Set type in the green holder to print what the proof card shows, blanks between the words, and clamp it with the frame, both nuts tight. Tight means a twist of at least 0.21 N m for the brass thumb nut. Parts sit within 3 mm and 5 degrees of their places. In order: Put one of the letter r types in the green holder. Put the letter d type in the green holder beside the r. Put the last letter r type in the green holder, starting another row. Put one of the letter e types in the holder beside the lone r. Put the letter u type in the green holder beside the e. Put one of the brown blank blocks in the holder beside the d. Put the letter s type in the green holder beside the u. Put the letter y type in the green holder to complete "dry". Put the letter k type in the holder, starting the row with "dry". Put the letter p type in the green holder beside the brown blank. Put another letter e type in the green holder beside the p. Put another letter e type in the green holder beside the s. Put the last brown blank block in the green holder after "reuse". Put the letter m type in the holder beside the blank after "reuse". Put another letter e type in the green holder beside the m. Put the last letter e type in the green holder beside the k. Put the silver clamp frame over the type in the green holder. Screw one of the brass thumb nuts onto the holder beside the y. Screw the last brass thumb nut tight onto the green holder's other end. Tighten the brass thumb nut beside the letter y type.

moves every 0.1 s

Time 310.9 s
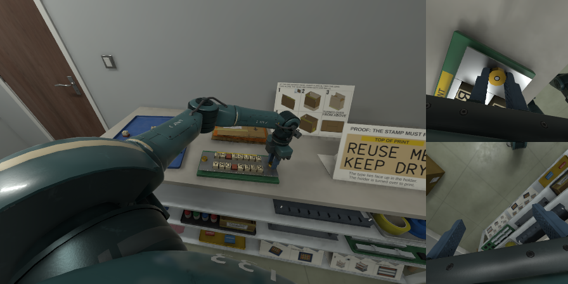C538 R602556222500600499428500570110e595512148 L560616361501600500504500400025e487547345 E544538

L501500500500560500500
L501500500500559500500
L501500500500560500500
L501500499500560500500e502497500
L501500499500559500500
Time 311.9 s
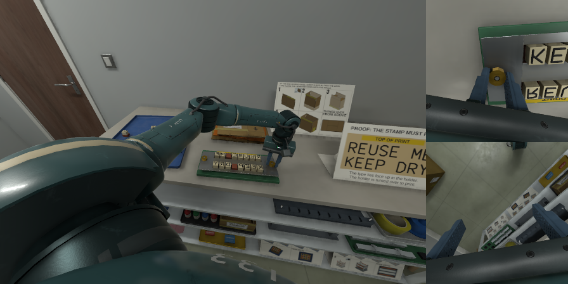C538 R602556222500600499428500570110e595512148 L561615359500600499413500550025e488546345 E544538

L501500499500558500500
L501500499500554500500
L501500499500534500500
L501500500500514500500
hold
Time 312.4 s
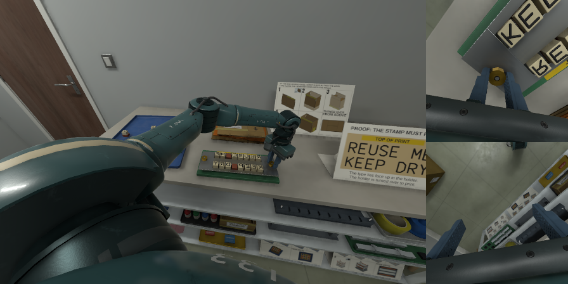C538 R602556222500600499428500570110e595512148 L561615359499600500459500591025e488546345 E544538

hold
L501500500500499500515
L501500500500499500511
hold
L499500500
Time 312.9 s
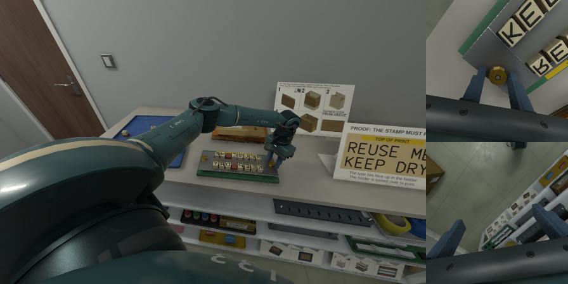C538 R602556222500600499428500570110e595512148 L561615359499600500459500591036e488546345 E544538

hold
hold
L500500500500496500500
L500500500500477500500
L500500500500455500500
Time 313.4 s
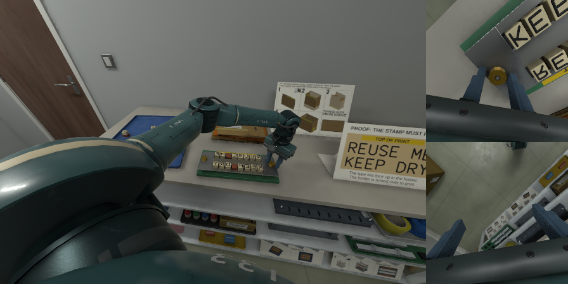C538 R602556222500600499428500570110e595512148 L561615359499600500447500585036e488546345 E544538

L500500500500444500500
L500500500500443500500e501497500
L500500500500442500500
L500500500500442500500
L500500500500442500500
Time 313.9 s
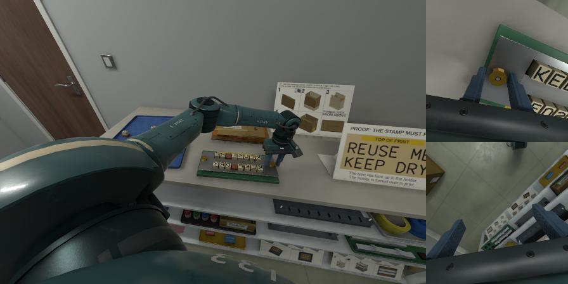C538 R602556222500600499428500570110e595512148 L561615360500600499401500487036e488546345 E544538

L500500500500442500500
L500500500500442500500
L499500500500442500500
L499500500500442500500
L500500500500443500500
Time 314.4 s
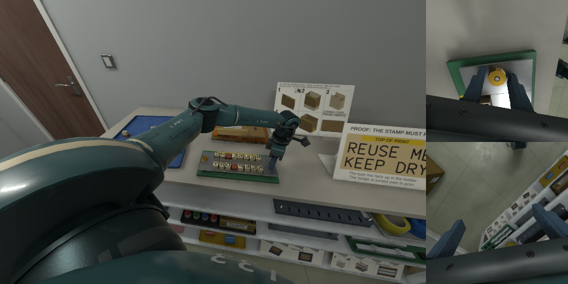C538 R602556222500600499428500570110e595512148 L561615361501600499454500411036e488546345 E544538

L500501500500443500500
L500501500500442500500
L500500500500442500500e500496500
L500499500500443500500
L500499500500443500500
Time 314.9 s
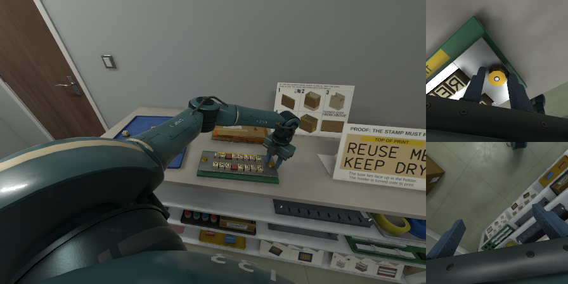C538 R602556222500600499428500570110e595512148 L559616361501600500563500422036e488546345 E544538

L500500500500442500500
L500500500500442500500
L500500500500442500500
L500500500500442501500
L500500500500442501500
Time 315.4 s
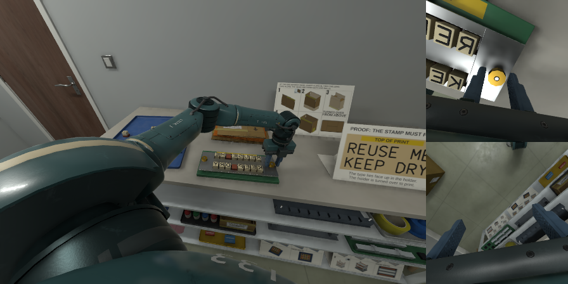C538 R602556222500600499428500570110e595512148 L559616360500600501599500516036e488546345 E544538

L500500500500442500500
L500500500500442500500
L500500500500443500500
L500501500500446500477
L500500500500465500500
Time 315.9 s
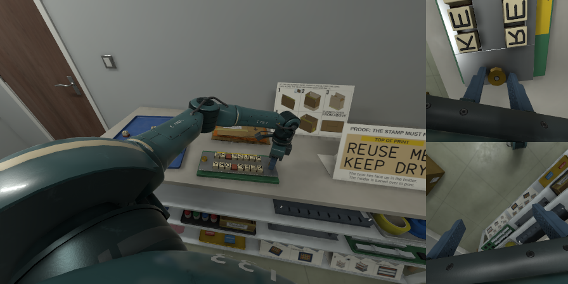C538 R602556222500600499428500570110e595512148 L560616359499600500539500592031e488546345 E544538

L500500500
hold
L500500500500500500500
hold
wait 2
L500500500500504500500
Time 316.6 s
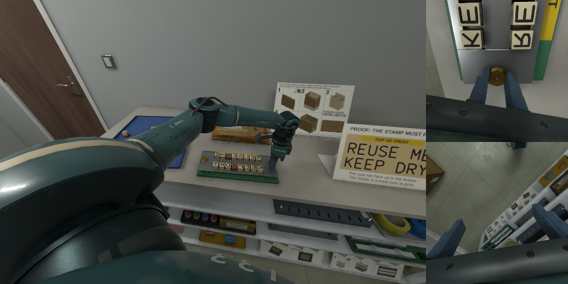C538 R602556222500600499428500570110e595512148 L560616359499600500535500594025e488546345 E544538

L500500500500522500500
L500500500500542500500
L500500500500553500500e500497500
L500500500500555500500
L500500500500555500500
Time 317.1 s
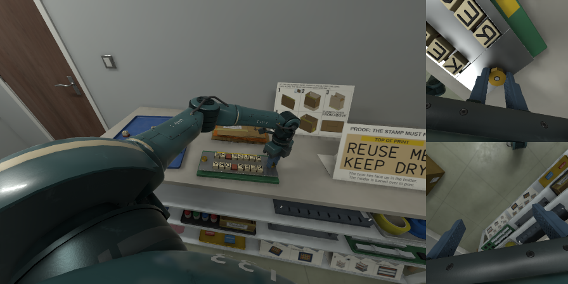C538 R602556222500600499428500570110e595512148 L559616359500600501592500540025e488546345 E544538

L500500500500554500500
L500500500500555500500
L500500500500555500500
L501500500500555500500
L501500500500555500500
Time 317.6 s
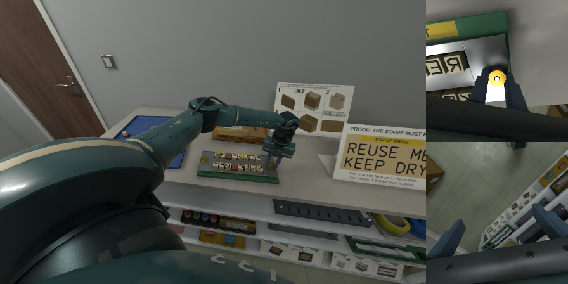C538 R602556222500600499428500570110e595512148 L559616360500600501588500453025e488546345 E544538

L501500500500555500500
L501500500500555500500
L501500500500555500500
L501500500500555500500
L501500500500554500500
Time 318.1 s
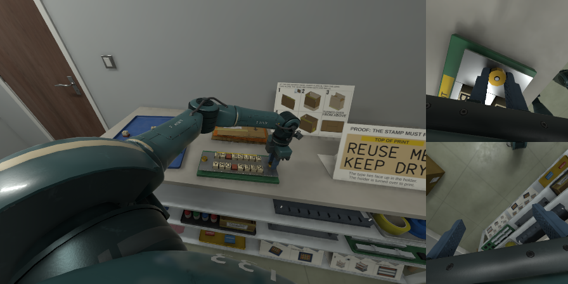C538 R602556222500600499428500570110e595512148 L560616361501600500498500400025e488547345 E544538

L501499500500555500500
L501500500500555500500
L501500500500552500500
L501500500500533500500
L501500500500512500500
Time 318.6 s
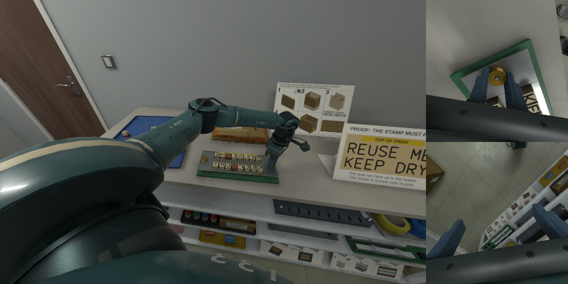C538 R602556222500600499428500570110e595512148 L561616361501600500429500430025e488547345 E544538

L501500500500502500500
hold
L501500500500503500500
L501500500500517500500
L501500500500533500500
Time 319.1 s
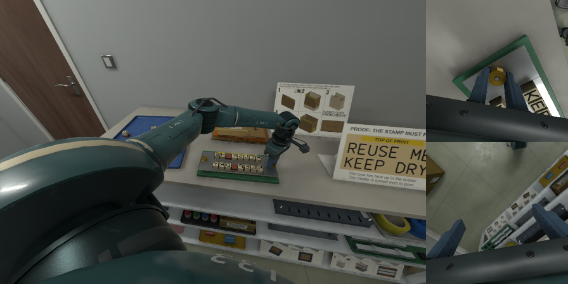C538 R602556222500600499428500570110e595512148 L561616360501600500417500444025e488547345 E544538

L501500500500541500500
L501500499500540500500
L501499499500526500500
hold
hold
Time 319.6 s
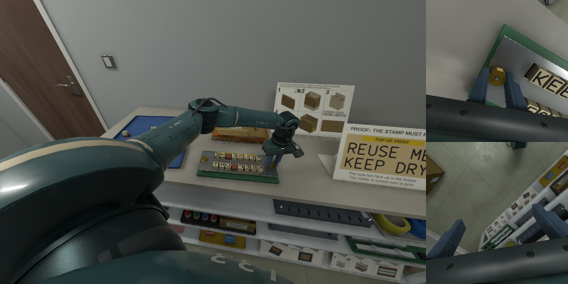C538 R602556222500600499428500570110e595512147 L561616360500600499401500486025e488547345 E544538

L501499499500501500500
hold
hold
L501500500500519500500
L501500500500538500500
L501500500500546500500
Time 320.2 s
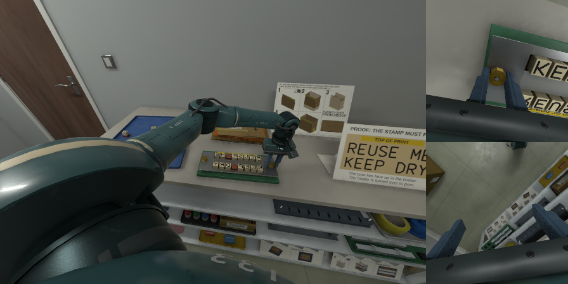C538 R602556222500600499428500570110e595512148 L561616360500600499402500520025e488547345 E544538

L501500500500547500500
L501500500500548500500
L501500500500546500500e502496500
L500500499500530500500
L500500499500513500500
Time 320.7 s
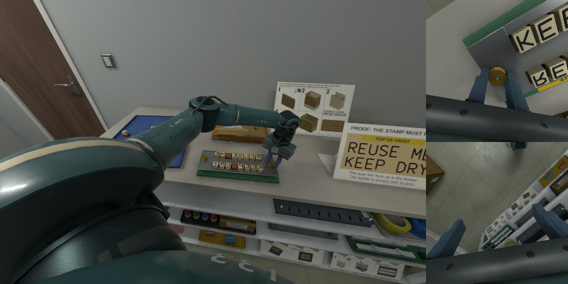C538 R602556222499600499428500570110e595512148 L561615359499600500435500576027e488546345 E544538

hold
hold
L500500499500501500514
L500500499500501500511
hold
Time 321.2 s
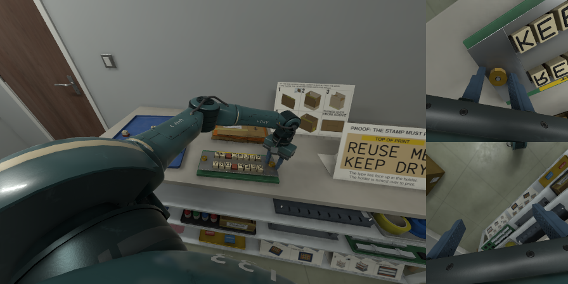C538 R602556222500600499428500570110e595512148 L561615359499600500436500577038e488546345 E544538

hold
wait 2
L500498501
L500491501
L499483501500499500500
L496477500500494500500
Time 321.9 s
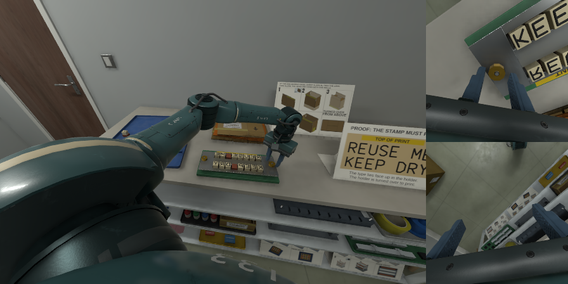C538 R602556222500600499428500570110e595512148 L561612359499600500436500577038e487544345 E544538

L492477500499486500500
L485484501499473500500
L478495503500461500500
L475500504500456500500
L474500504500455500500
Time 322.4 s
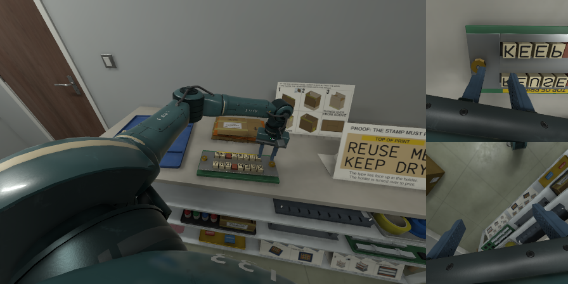C538 R602556222499600499428500570110e595512148 L551605361500600499403500526038e478540349 E544538

L474500503500456500500
L473501503500455500500
L473501503499455500500
L473500503499455500500
L474500503500456500500
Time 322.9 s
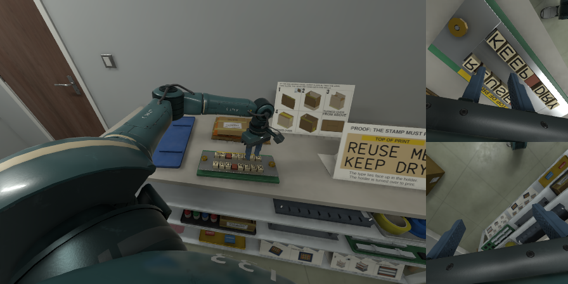C538 R602556222499600499428500570110e595512148 L537605363501600499416500446038e463540351 E544538

L474500503500455501500e476496501
L474500503499455501500e477496500
L474500503499455500500e476498500
L474501503500455500500e475500498
L474500503500455500500e476500497
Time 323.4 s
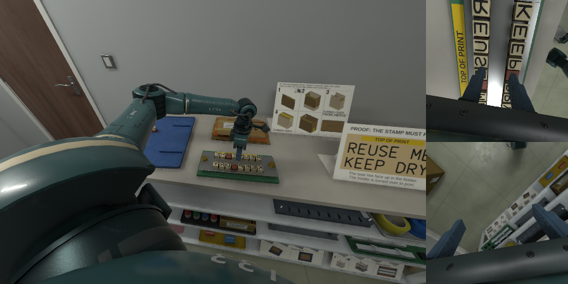C538 R602556222499600499428500570110e595512148 L524606366501600500473500404038e450539351 E544538

L473500503500455500500e475499497
L473501504500455500500
L474500504500455500500
L474500504500455501500
L475500503500456501500
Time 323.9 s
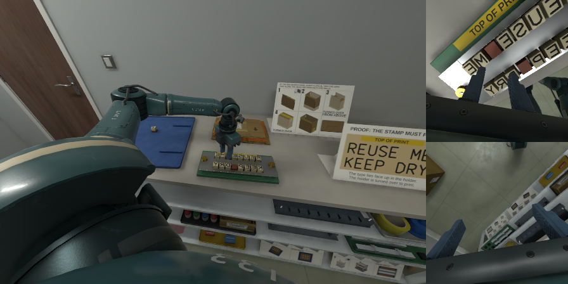C538 R602556222500600499428500570110e595512148 L507606368501600501559500420038e437540349 E544538

L474500504500455500500
L474500503500454500500
L475499503499456500500
L475499503500455500500
L475500504500455500500
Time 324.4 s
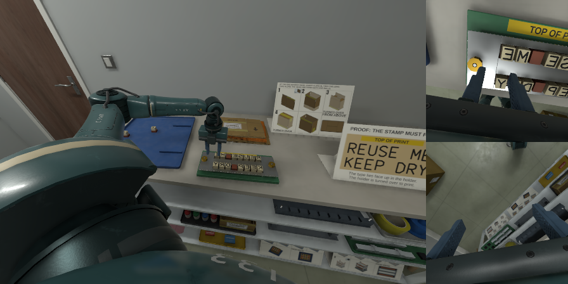C538 R602556222499600499428500570110e595512147 L493606369500600501599500490038e425540344 E544538

L476502503500458500500
L478503503500463500500
L484504502500473500500
L490505501500482500500
L495504500
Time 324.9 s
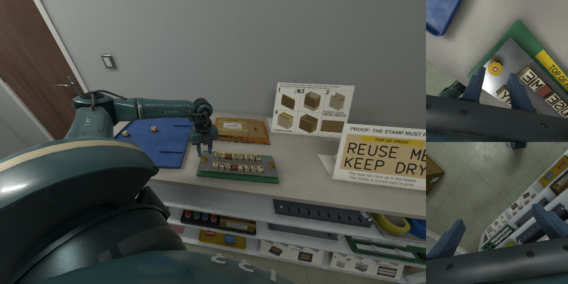C538 R602556222500600499428500570110e595512148 L485608369500600501591499541038e418541340 E544538

L498502500
L500500500500500500500
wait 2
L500505499
L500509499499500501500e502498502
L501513499
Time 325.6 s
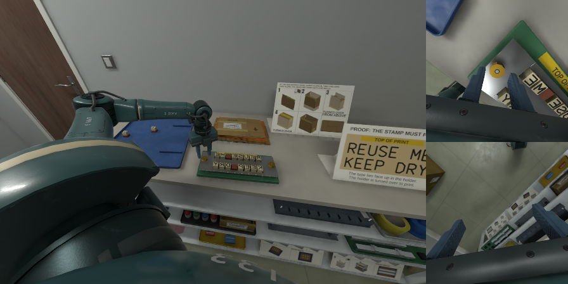C538 R602557222500600499428500570110e595512148 L484610369499600501591500541038e418541340 E544538

L501514500
L500514499
L500511500
L500506500
hold
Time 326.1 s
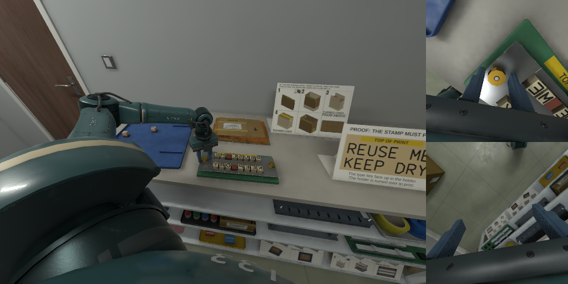C538 R602557222500600499428500570110e595512147 L485616369499600500591501541038e419542341 E544538

hold
L500500500500500500475
hold
hold
hold
hold
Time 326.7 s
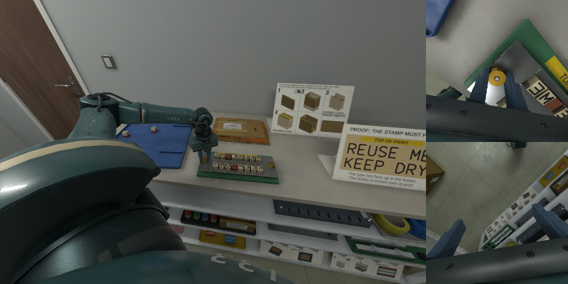C538 R602557222500600499428500570110e595512148 L485617369499600500591501541025e419542341 E544538

hold
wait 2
L500499500500521499500
L500500500500542499500
L500500500500552500500
L501500500500552500500
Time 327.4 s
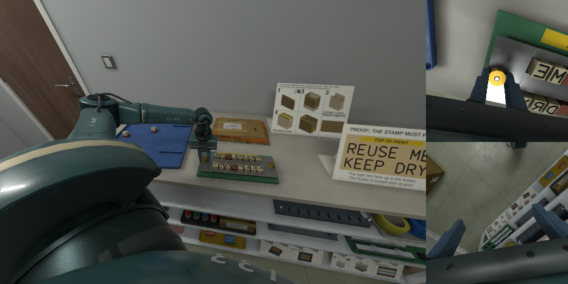C538 R602557222500600499428500570110e595512148 L484617369499600500600501494025e419543341 E544538

L501500500500553500500
L501500500500553499500e499497501
L501500500500553499500
L501500500500553500500
L501501500500554500500
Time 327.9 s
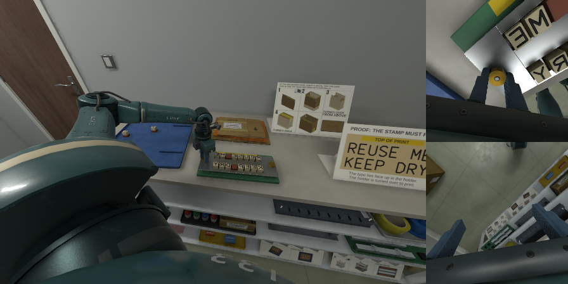C538 R602556222500600499428500570110e595512148 L485616370500600501553501415025e419541341 E544538

L501501500500553500500
L501501499500553500500
L501501499500549500500
L501501499499533500500
hold
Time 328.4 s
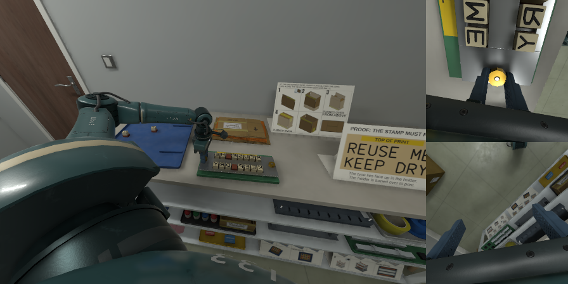C538 R602556222500600499428500570110e595512148 L486616370500600501474501403025e419542341 E544538

hold
hold
L501501499500519500500
L501501499500536500500e500497501
L501501499500544500500
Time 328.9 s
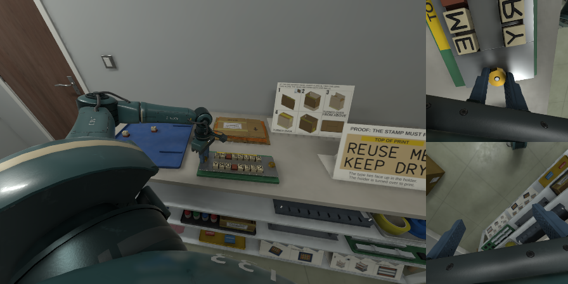C538 R602556222500600499428500570110e595512148 L486616370500600500443500418025e419542341 E544538

L501501499500541500500
L501501499499527500500
hold
hold
hold
L501501499500502500514
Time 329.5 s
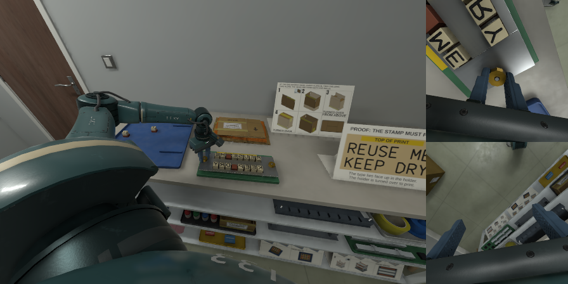C538 R602556222500600499428500570110e595512148 L486616370500600500421500438025e419541341 E544538

L501501499500501500513
L500501499500501500500
hold
hold
L500500500
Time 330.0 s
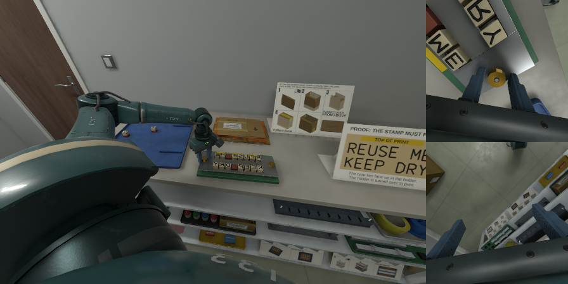C538 R602556222500600499428500570110e595512148 L487616370500600500420500440038e419541341 E544538

L500496500
L500488500
L500475499
L500459497
L499449494
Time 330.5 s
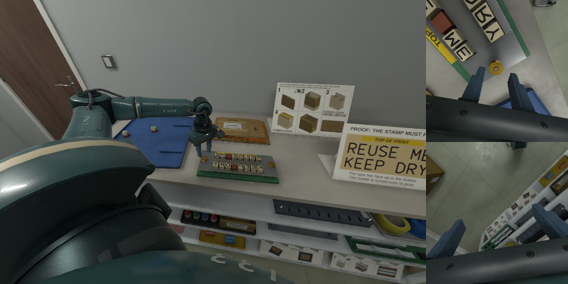C538 R602556222500600499428500570110e595512147 L487603369501600500420501439038e417540340 E544538

L498448490
L497457489
L497471492
L498484496
L499493499
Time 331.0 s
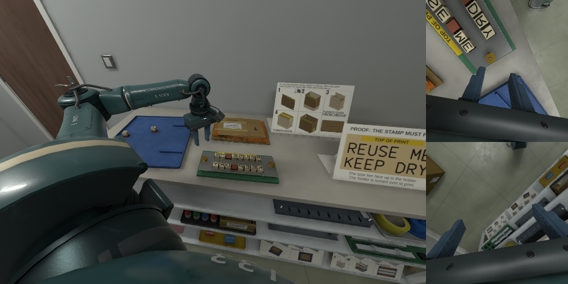C538 R602556222500600499428500570110e595512148 L485587365501600500420501440038e414538338 E544538

hold
hold
hold
hold
hold
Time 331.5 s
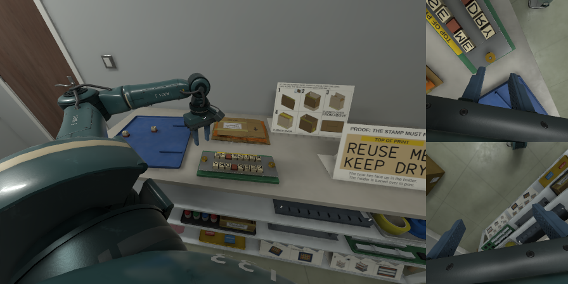C538 R602556222500600499428500570110e595512148 L485586365500600500420500439038e414537338 E544538

hold
hold
hold
hold
hold
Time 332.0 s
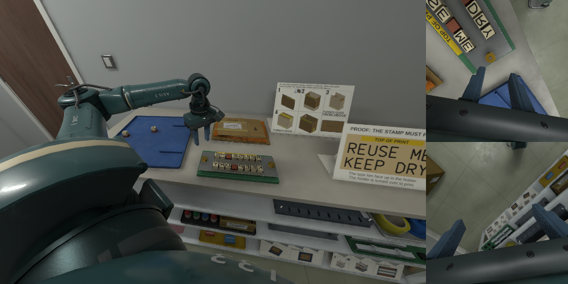C538 R602556222500600499428500570110e595512148 L485586365500600500420500439038e414537338 E544538

done
